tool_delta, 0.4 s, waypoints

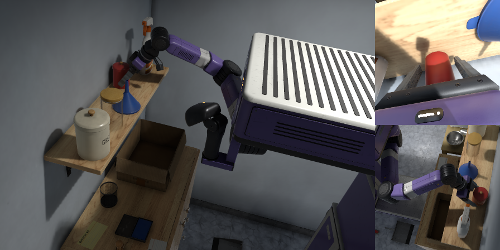R -190 698 1238, -54 83 12, -23 0 -97, 90. Camera 2066, 8 59 80, 99 -13 0

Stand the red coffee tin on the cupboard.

R483498526500500500500
